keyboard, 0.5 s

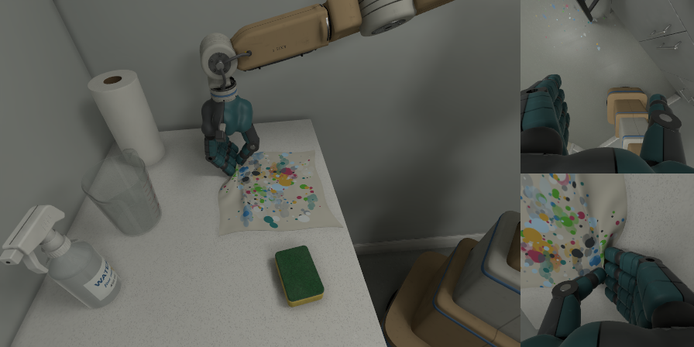R -97 488 569, 0 100 0, -100 0 5, 0, tips 0 -15 180, 43 6 184, 14 6 184, -14 6 184, -43 6 184. L 481 428 -275, 0 100 0, -75 0 66, 156, tips 0 97 180, 43 -93 183, 14 -93 183, -14 -93 183, -43 -93 183. Camera 516, -4 70 72, 100 6 0

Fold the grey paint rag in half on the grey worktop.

R> d11 r14 s1 i1 l1 thumb 0 5 -3 index 0 -2 -1 middle 0 -2 -1 ring 0 -2 -1 little 0 -2 -1 L> a1
